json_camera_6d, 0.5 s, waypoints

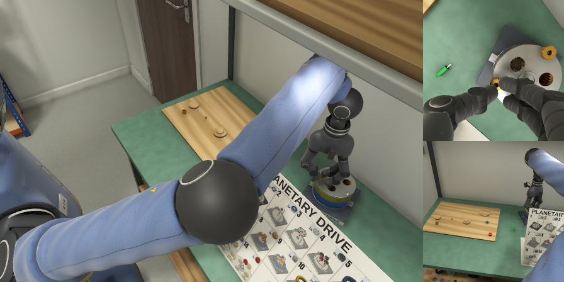R 314 99 919, 2 71 71, 97 15 -18, 3, tips 0 -5 174, 15 16 175, -15 25 178. Base. Camera 844, -2 -71 -71
{"arm": {"position": [0.314, 0.099, 0.919], "rotation": [0.231, -0.693, 0.683, 0.973, 0.152, -0.176], "gripper": 0.003, "thumb": [0.000, -0.005, 0.174], "index": [0.015, 0.016, 0.175], "middle": [-0.015, 0.025, 0.178]}, "base": [0.000, 0.000, 0.000]}

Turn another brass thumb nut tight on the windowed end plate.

{"arm": {"position": [0.317, 0.100, 0.921], "rotation": [0.076, -0.706, 0.704, 0.997, 0.034, -0.074], "gripper": 0.033, "thumb": [0.000, -0.030, 0.176], "index": [0.015, 0.025, 0.177], "middle": [-0.015, 0.030, 0.178]}, "base": [0.000, 0.000, 0.000]}
